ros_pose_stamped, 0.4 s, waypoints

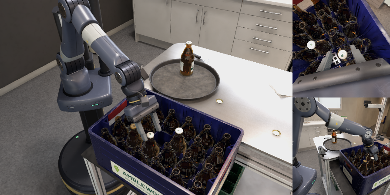R 584 319 1061, 42 26 -87, 53 -85 0, 54. Camera 1130 236 1683, -76 10 -64, 16 99 -3
pose: {position: {x: 0.5838, y: 0.3188, z: 1.0611}, orientation: {x: -0.929, y: -0.265, z: -0.247, w: 0.068}}
gripper: {position: 0.0543}

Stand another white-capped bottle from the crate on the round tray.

pose: {position: {x: 0.5831, y: 0.3189, z: 1.0388}, orientation: {x: -0.930, y: -0.266, z: -0.246, w: 0.067}}
gripper: {position: 0.0058}
